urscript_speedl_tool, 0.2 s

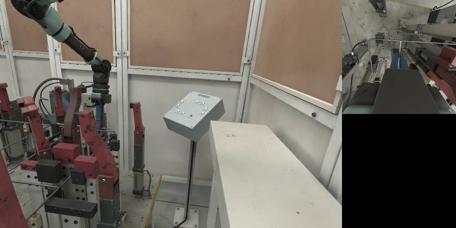R -283 315 789, -2 99 -17, -12 -17 -98, 5. Camera 1173, 2 30 95, 100 -5 0

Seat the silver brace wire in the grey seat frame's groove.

speedl(in_tool([0.045, 0.002, 0.095, 0.00, 0.00, 0.00]), a=5)
rq_move(255)
